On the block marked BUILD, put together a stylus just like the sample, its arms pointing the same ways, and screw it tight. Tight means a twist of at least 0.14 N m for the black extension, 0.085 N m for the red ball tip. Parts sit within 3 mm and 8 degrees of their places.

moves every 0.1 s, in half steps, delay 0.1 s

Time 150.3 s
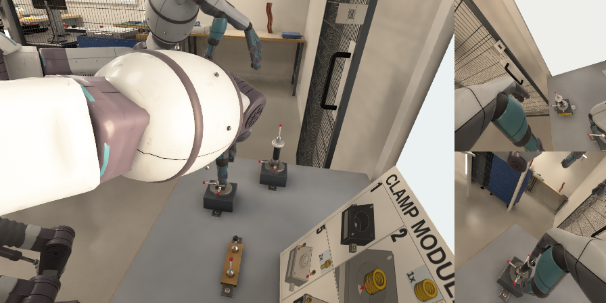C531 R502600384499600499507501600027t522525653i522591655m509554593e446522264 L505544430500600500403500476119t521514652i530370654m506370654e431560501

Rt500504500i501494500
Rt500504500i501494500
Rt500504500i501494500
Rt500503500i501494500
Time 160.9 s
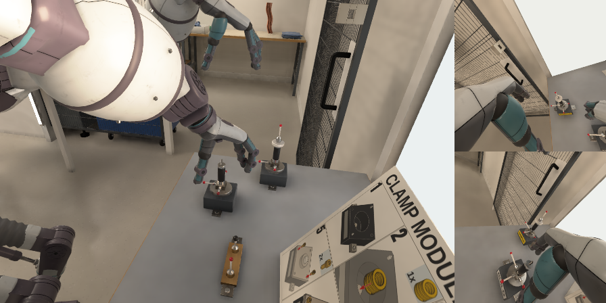C531 R502600383499600500587501550117t522487652i532626655m509624655e437491276 L505544430500600500403500476119t521514652i530370654m506370654e431560501

Ri501504499
hold
Rt500502501i500502499m500498500
R500500500500494497500m500499500e501512487
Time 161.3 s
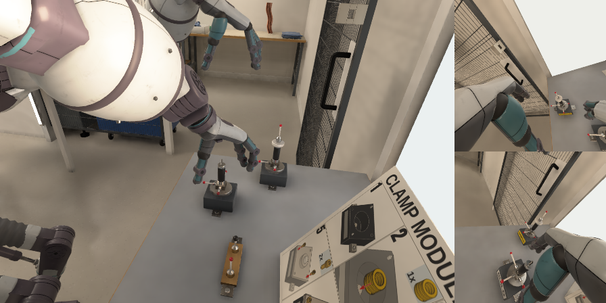C531 R502600383499600500587501550119t521486652i534628654m509630654e437491276 L505544430500600500403500476119t521514652i530370654m506370654e431560501

R500500500500486497500t500505501i500499500m500499500e503522480
R500502500500476497500t500504501i500500499m500496500
R499502501500468500500t500505501i500503499m500498500
R497502503500464500500t500502500i501506498
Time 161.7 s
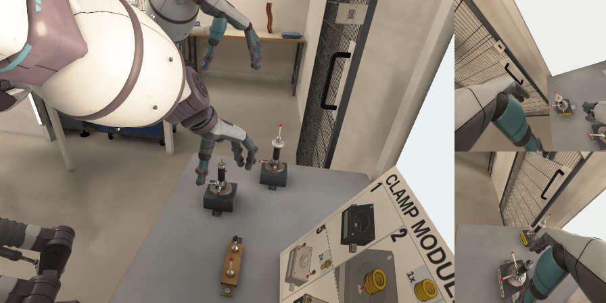C531 R502600383500600500582500557114t521491653i533621656m509628654e438494274 L505544430500600500403500476119t521514652i530370654m506370654e431560501

R497500503501464501500t500505500i501503498m500497500
R499500501501466501500t500505500i501499498m500495500
R500500500501466501500t500505500i500495498m500494500
R500500500500464500500t500505500m500493500
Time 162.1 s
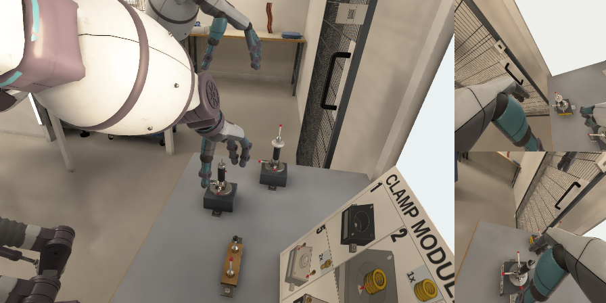C531 R501600384500600500563500577104t521497653i534619656m509623654e438496271 L505544430500600500403500476119t521514652i530370654m506370654e431560501

R499500501500464500500t500505500i500494499m500494500
R499500501500464500500t500505500m500493500
R497502503501464501500t500505500i500494500m500494500
R500502503501464501500t500505500i500494500m500495500
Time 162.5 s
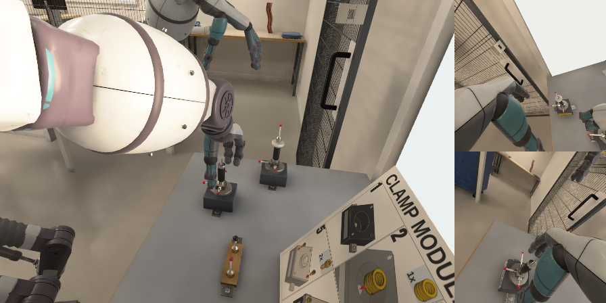C531 R501600384501600500542500591090t522503653i534613654m509614654e440506266 L505544430500600500403500476119t521514652i530370654m506370654e431560501

R500502503501464501500t500506500i500494500m500494500
R500500503500464500500i500494500m500492500
R500502503500464500500t500505500i500494500m500494500
R500502503500464500500t500507500i500495500m500495500
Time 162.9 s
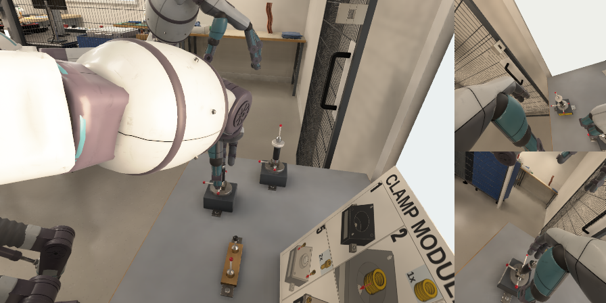C531 R501600384501600500518500598076t522509653i533605654m509606654e443516264 L505544430500600500403500476119t521514652i530370654m506370654e431560501

R499502501500464500500t500509500i500495500m500494500
R497500503500464500500t500511500i500495500m500492500
R497500503500464503500t500509500i500494500m500495500
R499500504500464503500t500508500i500495500m500495500
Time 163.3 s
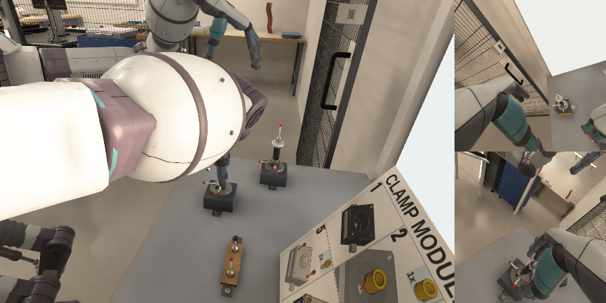C531 R501600385501600500493500600059t522519653i533598654m509598654e447523265 L505544430500600500403500476119t521514652i530370654m506370654e431560501

R499502504499466501500t500502500i500495500m500495500
R500502503500472500500t500502500i500495500
R499502501500478500500t500503500i500495500m500495500
R500500500500488500500i500496500m500495500
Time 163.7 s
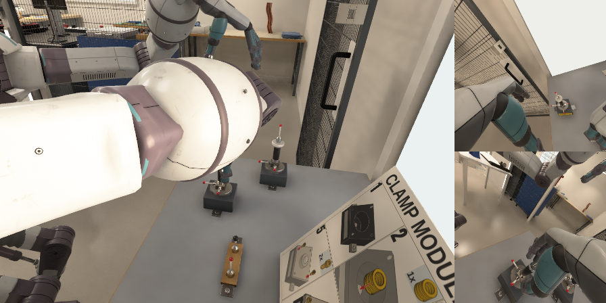C531 R500600385500600500473500596049t522524653i533593654m509593654e451527269 L505544430500600500403500476119t521514652i530370654m506370654e431560501

Rt500501500i500499500m500499500
Rt500505499i500497500m500498499
Rt500501500i500499500m500499500
Rt500503500i500499500m500498500
Rt500499500m500500501
Rm501500500
Rt500502500i500498500m501498500
R500500497t500504500i500496500m500495500
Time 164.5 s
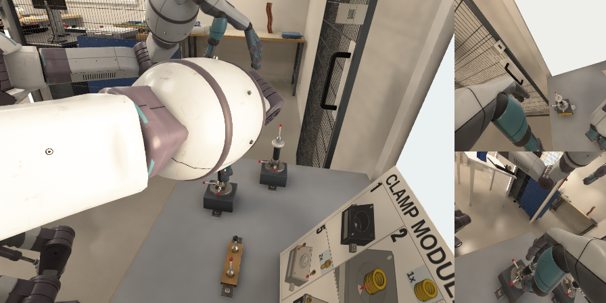C531 R500600385500600500468500595040t522528653i533588654m509589655e452528270 L505544430500600500403500476119t521514652i530370654m506370654e431560501

Ri500496500
Rt500504500i500496500m500495500
Ri500496500m500495500
Rt499503500i500496500m500495500
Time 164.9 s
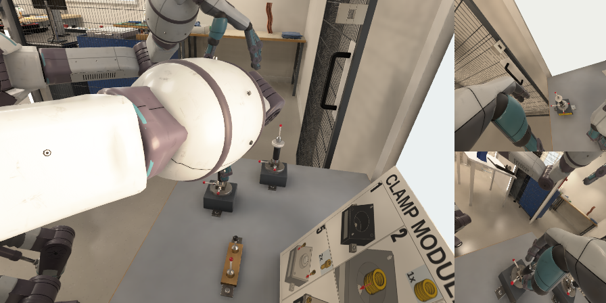C531 R500600385500600501468500595031t522532653i533584654m509584655e451528270 L505544430500600500403500476119t521514652i530370654m506370654e431560501

Rt499503500i500496500m500495500
Rt500504500i500496500m500495500
Rt500504500i500496500m500495500
Rt500504500i500495500m500495500
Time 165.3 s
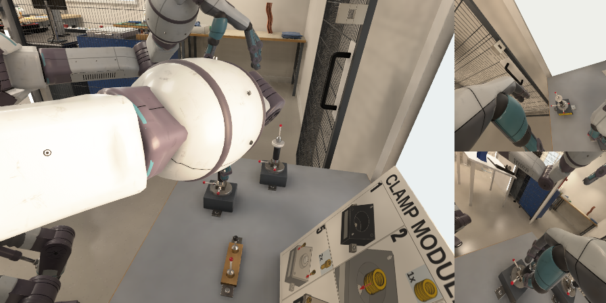C531 R500600385500600500468500595021t521536653i533579654m509577655e451528270 L505544430500600500403500476119t521514652i530370654m506370654e431560501

Rt500504500i500495500m500495500
Rt500504500i500495500m500495500
Rt500499500i500495500m500499500
Rt500501500i500499500m500498499
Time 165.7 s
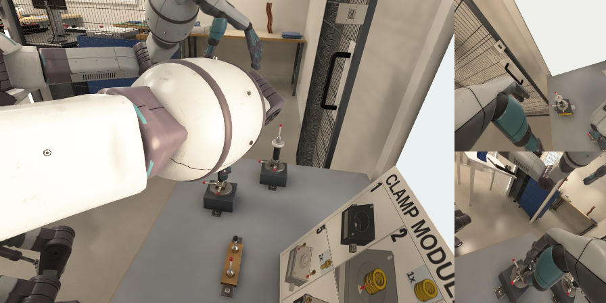C531 R500600385500600501468500595013t522540653i534573655m509572655e451528270 L505544430500600500403500476119t521514652i530370654m506370654e431560501

Rt500507498i500498499m500496498
R501500499t501513497i499496498m499494497
Rm499494497
Rt501512497i499495498m499493497
Ri499494498
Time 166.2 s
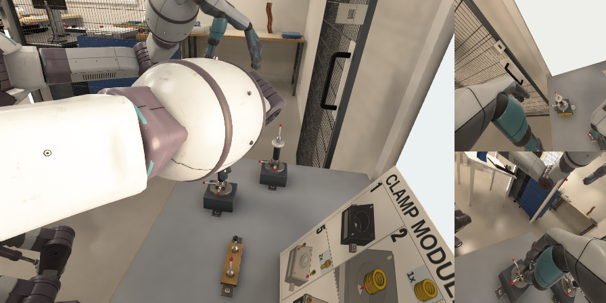C531 R500600385500600500468500595010t522542653i534572655m509571654e451528270 L505544430500600500403500476119t521514652i530370654m506370654e431560501

hold
Rm500494498
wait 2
R500500500500502500500
R500500500500506500500
R500500500500508500500
R500500500500512500500
R500500500500514500500
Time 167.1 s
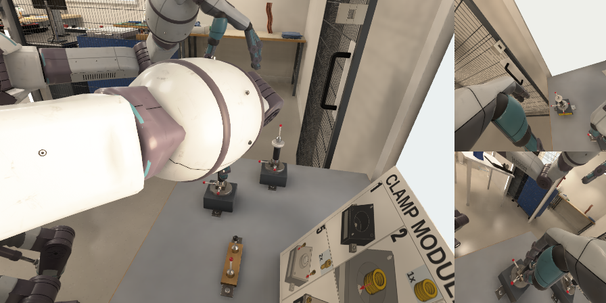C531 R500600385500600501471500596009t522541653i534572654m509571655e451527269 L505544430500600500403500476119t521514652i530370654m506370654e431560501

R500500500500516500500
R500500500500518500500
R500500500500520500500
R500500500500520500500
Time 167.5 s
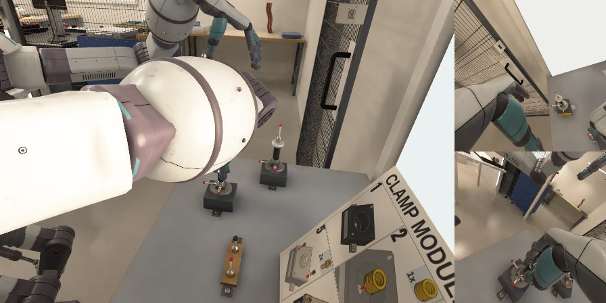C531 R500600385500600500481500598009t521541653i534571654m509571655e449526267 L505544430500600500403500476119t521514652i530370654m506370654e431560501

R500500500500520500500
R500500500500520500500t503513496
R500500500500520500500t504514496i498494498m500492497
R500500500500520500500t505516495m500491496
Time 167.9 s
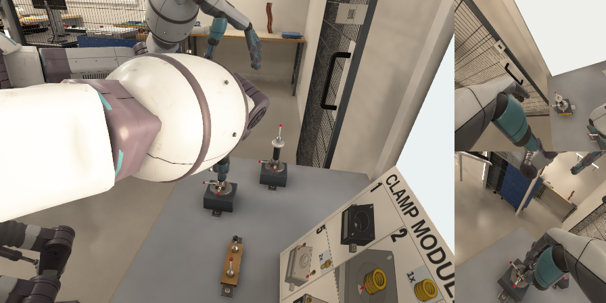C531 R500600385500600500495500600009t519542653i534571654m509571655e447523266 L505544430500600500403500476119t521514652i530370654m506370654e431560501

R500500500500522500500
R500500500500522500500t506516495m499491496
R500500500500520500500t507516495
R500500500500516500500
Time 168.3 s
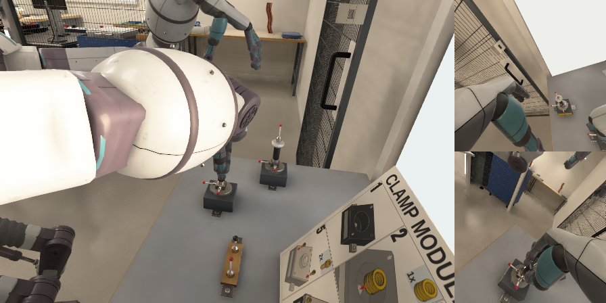C531 R500600385500600500508500600008t518542653i533570654m510572655e445520265 L505544430500600500403500476119t521514652i530370654m506370654e431560501

R500500500500512500500
R500500500500508500500
R501498501500508500500t510516495m499490495
R500500500500498500500
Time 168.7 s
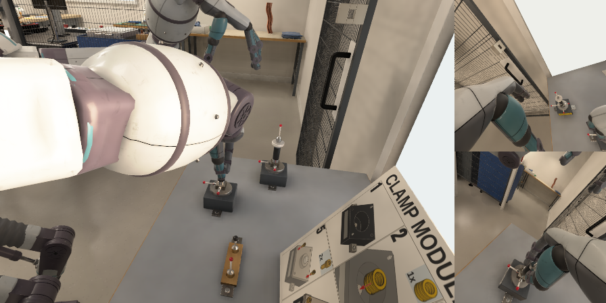C531 R500600385500600500517500599008t517542652i533570654m509572655e444518264 L505544430500600500403500476119t521514652i530370654m506370654e431560501

hold
hold
hold
Rt511516496i499494498
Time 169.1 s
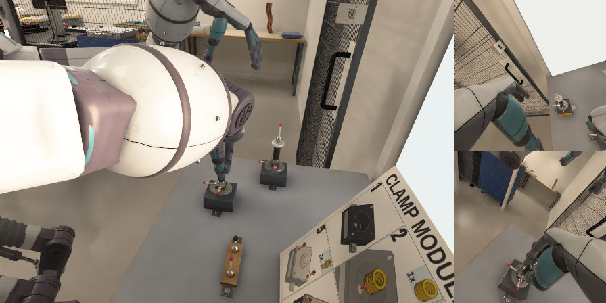C531 R500600385500600500516500599008t518542652i533570654m509572655e444518264 L505544430500600500403500476119t521514652i530370654m506370654e431560501

Rt507510498i499496499m500493498
R500500500500502500500t502502500i500499500m500498500
Rt500500499i500501500m500501500
Rt500500499
Rt500500499i499501499m500501499
Rt501499500i499501500
Rt501497500i500504500m500504500
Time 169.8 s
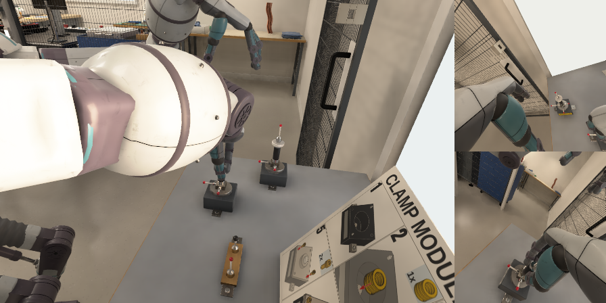C531 R500601385500600500517500599012t517540652i534572654m509573655e444518264 L505544430500600500403500476119t521514652i530370654m506370654e431560501

Rt502495501i500507501m500507500
Rt503496501i500508500m500507500
Rt503499501i500504500m500503500
Rt502499500i500502500m500501500
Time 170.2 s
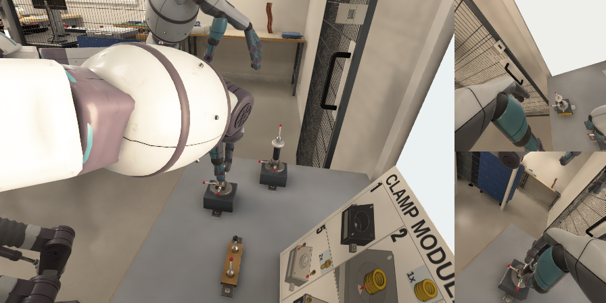C531 R500600385500600500517500599024t520536653i533579654m509580655e444518264 L505544430500600500403500476119t521514652i530370654m506370654e431560501

R500498500t501496500i500504500m500504500
R500494500t501498500i500502500m500502500
R500484500t500496500i500505500m500504500
R500474500t500498500i500502500m500501500
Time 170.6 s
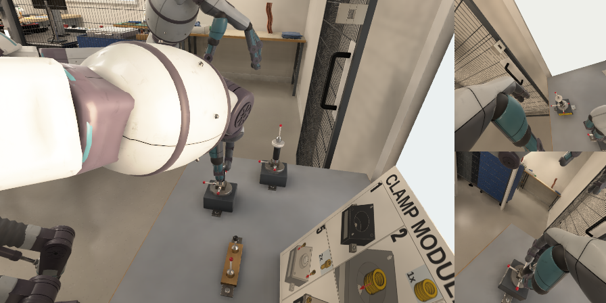C531 R500600385500600500517500599029t521533653i534582654m509583655e444518264 L505544430500600500403500476119t521514652i530370654m506370654e431560501

R501462499t500495500i500505500m500505500
R500456497t500498500i500501500m500502500
R500454497500502500500t500496500i500504500m500504500
R497454492497506500500t500498500i500502500m500501500
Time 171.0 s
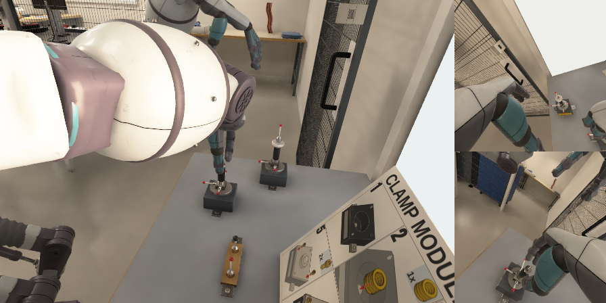C531 R500592385500600501517500599037t521530653i534586654m509587655e442516263 L505544430500600500403500476119t521514652i530370654m506370654e431560501

R494450472497514500500t500495500i500505500m500504500
R491452449500520500500t501498500i500501500m500501500
R488464427500524500500t501496500i500504500m500504500
R487480415500524500500t500498500i500501500m500502500
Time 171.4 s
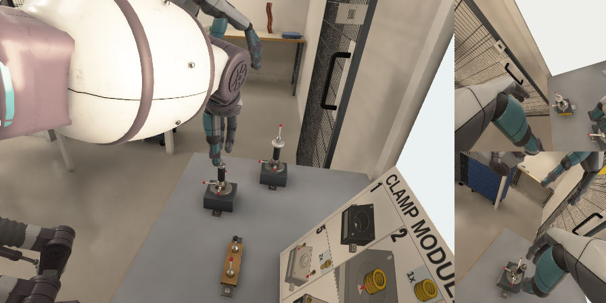C531 R499584380500600500525500597044t521526653i534590654m509590655e437511259 L505544431500600500403500476119t521514652i530370654m506370654e431560501

R487488412500524500500t500495500i500505500m500505500
R487492415500524500500t500498500i500501500m500502500
R486494414499522501500t500496500i500504500m500504500
R486496414499522501500t500498500i500501500m500501500
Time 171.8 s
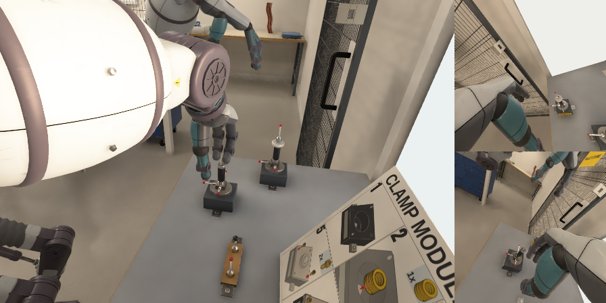C531 R496580361500600501543499590051t521522653i534594654m509594655e423515245 L505544430500600500403500476119t521514652i530370654m506370654e431560501

R487500415499522501500t500495500i500505500m500504500
R487504415497522500500t500498500i500502500m500501500
R487508415497522500500t500496500i500504500m500504500
R486510414499522501500t500499500i500501500m500501500
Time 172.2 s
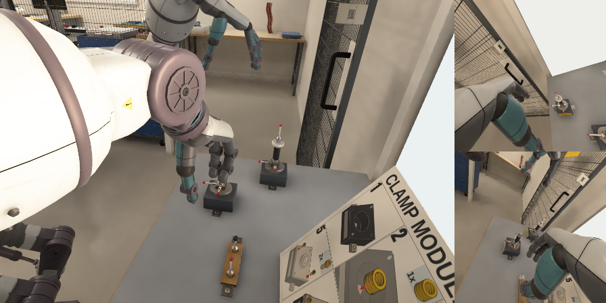C531 R493581343500600500556500583058t521519653i534597654m509597655e411524234 L505544430500600500403500476119t521514652i530370654m506370654e431560501

R486512414500520500500t500496500i500504500m500505500
R487516412500520500500t500499500i500501500m500501500
R487516412497520500500t500496500i500504500m500504500
R489514414497520500500t500498500i500501500m500501500
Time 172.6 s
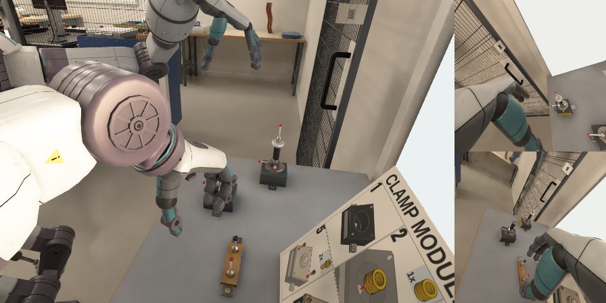C531 R490583326500600501568499573064t521516653i534600654m509600655e398541224 L505544430500600500403500476119t521514652i530370654m506370654e431560501

R489516414497520500500t500495500i500505500m500504500
R489518414499518501500t500499500i500501500m500501500
R492518414499518501500t500496500i500504500m500504500e453586491
R493520415497518500500t501499500i500501500m500502500
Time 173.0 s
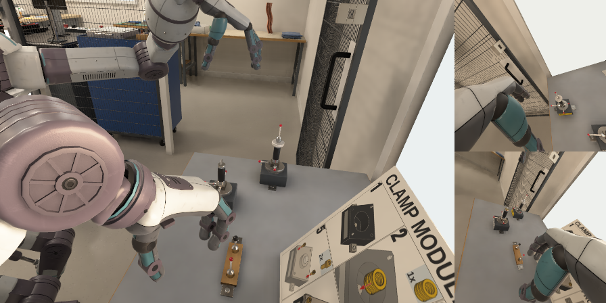C531 R488587309500600501577499564071t521512653i534604654m509603655e387562220 L505544430500600500403500476119t521514652i530370654m506370654e431560501

R492522414497518500500t501495500i500505500m500505500
R492522414497516500500t500499500i500501500m500501500
R492524414499516501500t500496500i500504500m500504500
R493528415499516501500t500498500i500501500m500501500
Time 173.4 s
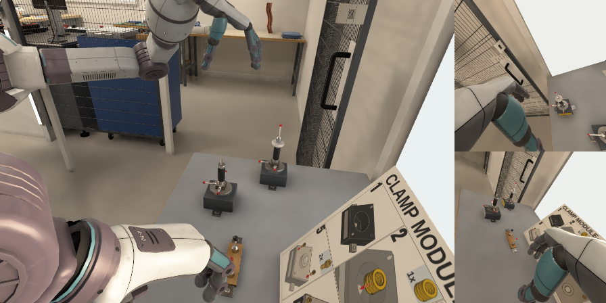C531 R486591292500600501584499554077t521509653i534607654m509607655e378578220 L505544430500600500403500476119t521514652i530370654m506370654e431560501

R495534419499516501500t500495500i500505500m500505500
R495540422497514500500t500498500i500501500m500501500
R496544424497512500500t500496500i500504500m500504500
R497544428497510500500t500498500i500502500m500502500
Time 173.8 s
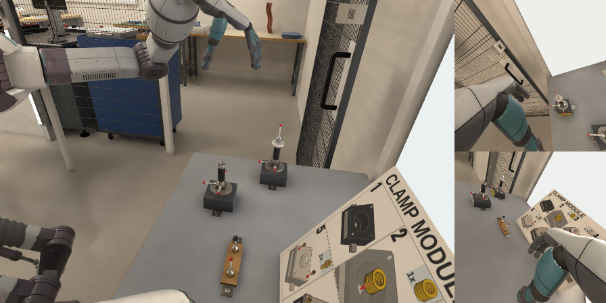C531 R484598276500600501590500545085t521505653i534610655m509610655e369591221 L505544430500600500403500476119t521514652i530370654m506370654e431560501

R498536442497508500500t500495500i500505500m500505500e470522505
R498526459497506500500t500493500i500507500m500507500
R498512479t500490500i500509500m500510500
Rt500490500i500509500m500511500
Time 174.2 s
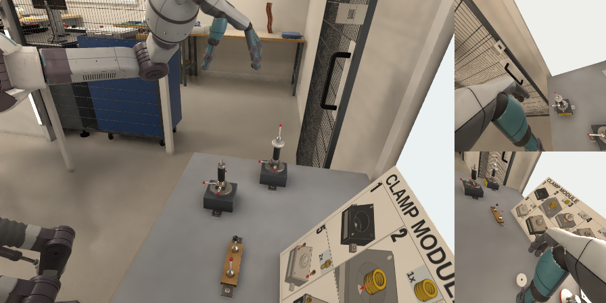C531 R483605265500600500592500540098t521499653i534617655m509617655e363597223 L505544430500600500403500476119t521514652i530370654m506370654e431560501

Rt500491499i499505501m500509500
R501500501
Ri500502500
Ri499502499m499498500
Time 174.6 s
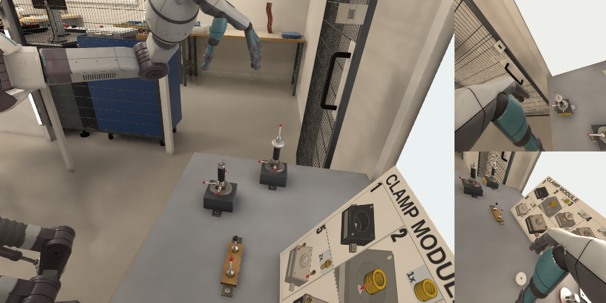C531 R483605265500600500592500540117t521489653i533625655m509627655e362597223 L505544430500600500403500476119t521514652i530370654m506370654e431560501

Rt500499500i496503499m498473496
Ri492503498m497446478
Rt500499500i492505498m499437451
Ri493504498m501457447
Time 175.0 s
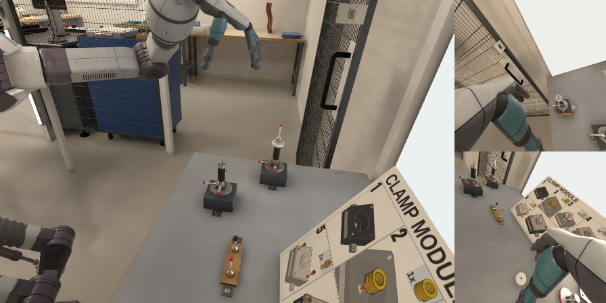C531 R484605265500600499592500540097t521487652i527625655m506584642e363597223 L505544430500600500403500476119t521514652i530370654m506370654e431560501

Rm502482463
hold
Rt500499500m501499494
Rt500504501i499499500m500500498
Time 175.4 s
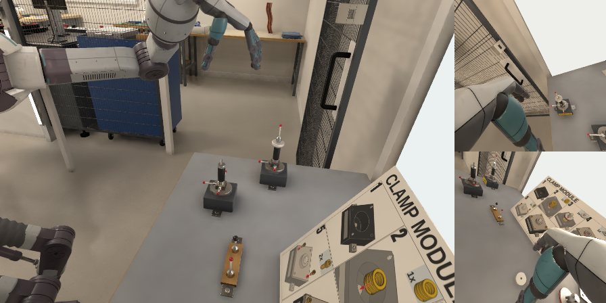C531 R484605265500600499592500540085t521487652i522630653m508554595e363597223 L505544430500600500403500476119t521514652i530370654m506370654e431560501

R501502499501500501500i499496501
R503506497t501505501i500495501
R504514493t500506501i500493502
R506520491t500508500i500492501
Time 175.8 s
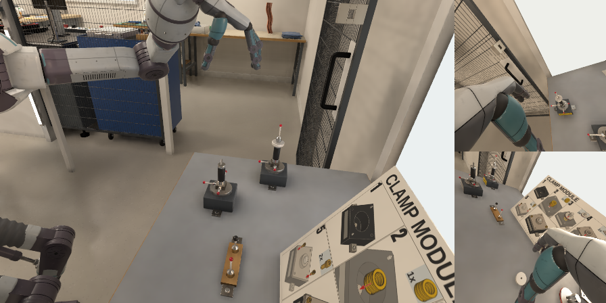C531 R484606265499600500592500540078t521491653i521625654m508555593e363597223 L505544430500600500403500476119t521514652i530370654m506370654e431560501

R506524491t500510500i500490500
R506526491i500490500
R506526494t500505499i500490500
R504526496t500506500i500490499
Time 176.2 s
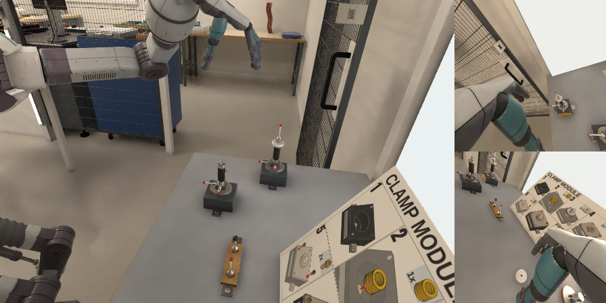C531 R485611263499600500592501540061t521502653i521612655m508555593e362598223 L505544430500600500403500476119t521514652i530370654m506370654e431560501

R503524497t500509500i500489493
R500526497t500509497i501490487
R500526500t501510491i503491484
R500526500t502510485i502497492
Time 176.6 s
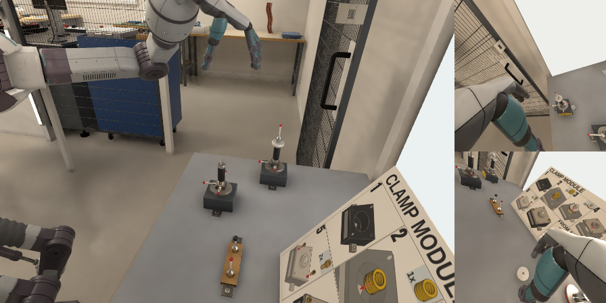C531 R485616263499600500592501540043t522512652i522597645m508555593e361600224 L505544430500600500403500476119t521514652i530370654m506370654e431560501

R501522501t502509484i501497493
R500516500t501505490
R500510500500498500500t500502498i500499499
Rt500504500i500497500m500500498
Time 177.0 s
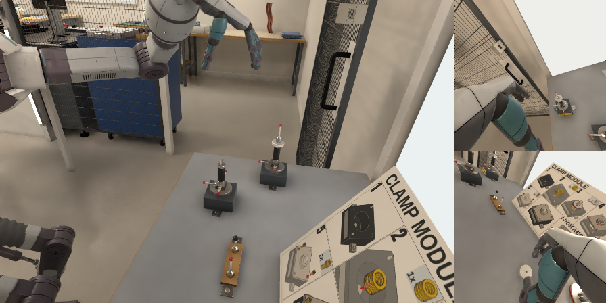C531 R486620263499600500592500540030t524523635i524592635m508555593e359601224 L505544430500600500403500476119t521514652i530370654m506370654e431560501

Rt500501498i500499500m500499500
Rt500501500i500498499m500500499
Rt500503500i500496498m500500497
Rt500500498i500501499m500500501
Ri500502500
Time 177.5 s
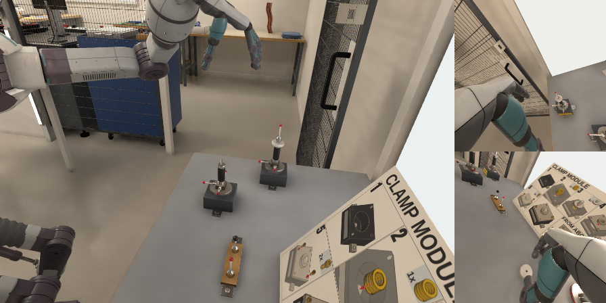C531 R486620263499600500591500541027t524525636i525590635m508554591e359602224 L505544430500600500403500476119t521514652i530370654m506370654e431560501

Rm500500502
R501506499
R501510499
R501514496
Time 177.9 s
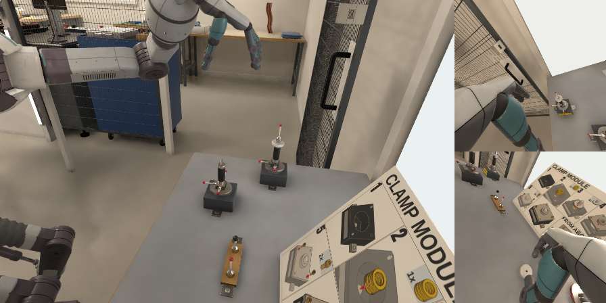C531 R486620263499600500591500541028t524525633i525592635m508554593e359602224 L505544430500600500403500476119t521514652i530370654m506370654e431560501

R501512496
R501512499
R500512500
R499514501
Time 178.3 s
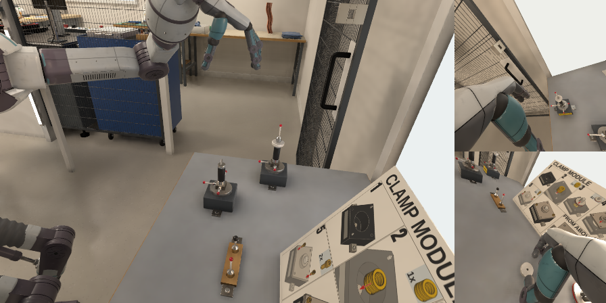C531 R486623262499600500591501541028t524525633i525592635m508554593e359602225 L505544430500600500403500476119t521514652i530370654m506370654e431560501

R500514500
R500510500
R499508499
R500506500
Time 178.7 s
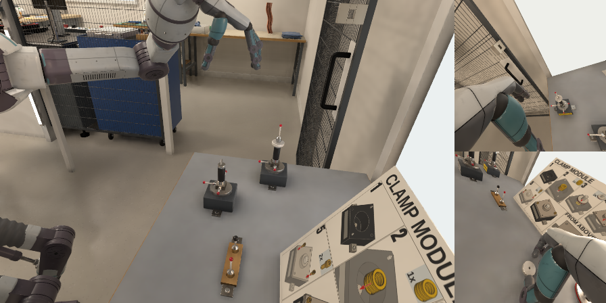C531 R486625262499600500591501541028t524525633i525592635m508554593e358603225 L505544430500600500403500476119t521514652i530370654m506370654e431560501

R500506500
R500504500
R500504500
R500504500
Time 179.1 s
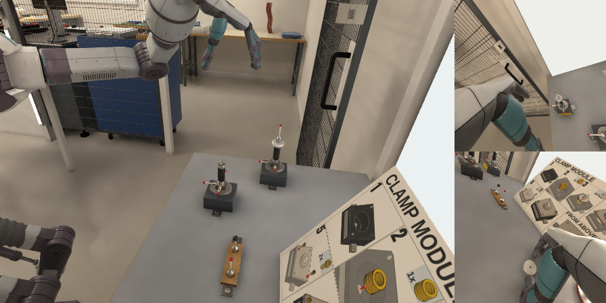C531 R486626262499600500591501541028t524525633i525592635m508554593e358604225 L505544430500600500403500476119t521514652i530370654m506370654e431560501

R500506500
R500506500
R500506500
R500504500
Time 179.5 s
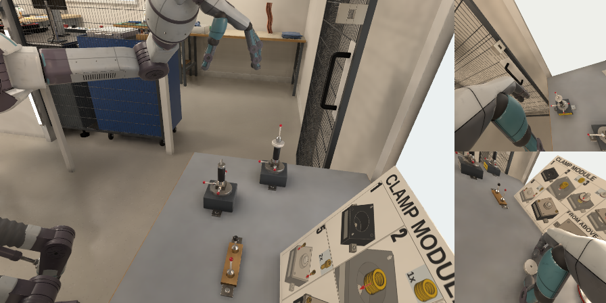C531 R486628262499600500591501541028t524525633i525592635m508554593e358604225 L505544430500600500403500476119t521514652i530370654m506370654e431560501

R500504500
R500506500
hold
R500500500
